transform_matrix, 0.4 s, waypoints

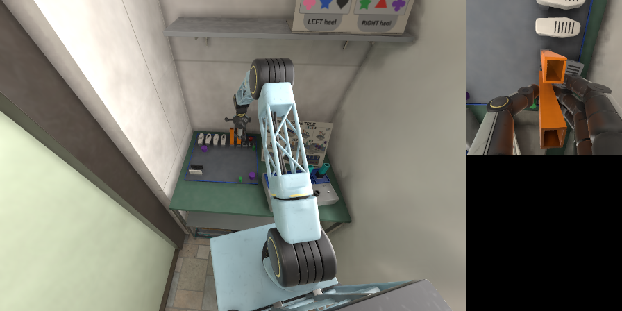R 857 -53 130, 4 -1 -100, 96 -27 5, 17, tips 0 -20 176, 30 28 178, 0 20 179, -30 28 178. Base. Camera 15 187 952, 62 -14 -77, -22 -98 0
matrix: 0.275 0.961 0.044 0.857 0.962 -0.274 -0.012 -0.053 0.000 0.046 -0.999 0.130; gripper: 0.017; thumb: 0.000 -0.020 0.176; index: 0.030 0.028 0.178; middle: 0.000 0.020 0.179; ring: -0.030 0.028 0.178
base: 0.000 0.000 0.000

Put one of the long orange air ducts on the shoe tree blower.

matrix: 0.238 0.970 0.042 0.768 0.971 -0.238 -0.010 -0.098 0.001 0.043 -0.999 0.173; gripper: 0.002; thumb: 0.000 -0.012 0.173; middle: 0.000 0.007 0.175; ring: -0.030 0.027 0.178
